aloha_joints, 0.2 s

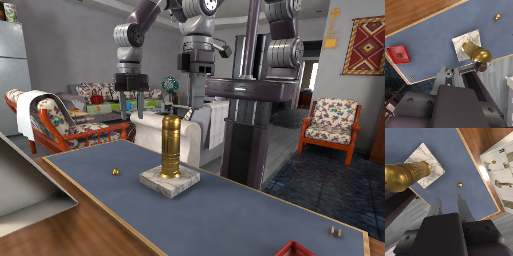R joints -9 47 9 82 1 43 -55, 527 -98 224, -1 0 -100, 89 -45 -1, 39. L joints -12 27 24 83 -1 46 -18, 490 115 283, 0 0 -100, -51 -86 -1, 19. Torso joints 810. Base. Camera 894 413 344, -78 -58 -25, -61 79 5
[-0.208, 0.465, 0.425, 1.440, -0.022, 0.809, -0.314, 0.20, -0.162, 0.812, 0.161, 1.432, 0.021, 0.742, -0.955, 0.41, 0.810, 0.000, 0.000, 0.000]

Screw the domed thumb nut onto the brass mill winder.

[-0.309, 0.451, 0.400, 1.429, -0.013, 0.866, -0.220, 0.13, -0.124, 0.899, 0.180, 1.380, 0.010, 0.682, -1.152, 0.41, 0.810, 0.000, 0.000, 0.000]
